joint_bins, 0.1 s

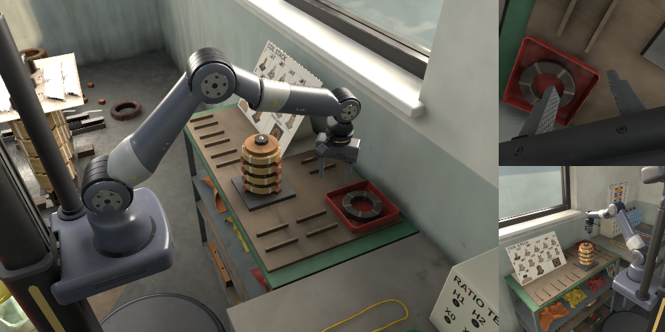R joints 9 53 54 0 73 124, 640 -94 159, 0 0 -100, -72 69 0, 60. Torso joints 531. Base. Camera 119 -799 881, 28 73 -62, 92 -39 -4

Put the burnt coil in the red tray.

done
